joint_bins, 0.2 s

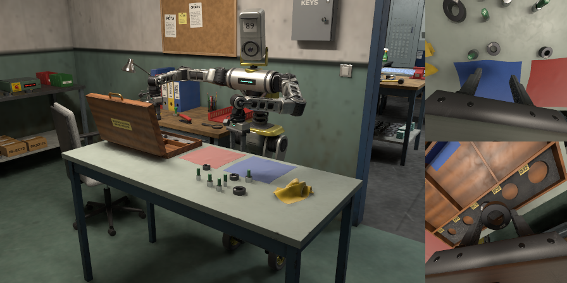R joints 111 91 -113 101 -90 89 -148, 353 -488 150, -1 1 -100, -38 -93 0, 59. L joints 75 38 -68 78 76 -99 22, 531 239 144, 0 0 -100, -25 -97 0, 59. Torso joints 464. Base. Camera 1841 1161 680, -74 -60 -30, -63 78 -1

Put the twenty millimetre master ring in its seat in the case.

124 131 131 104 127 126 116 114 130 120 126 109 126 130 111 137 128 128 128 128
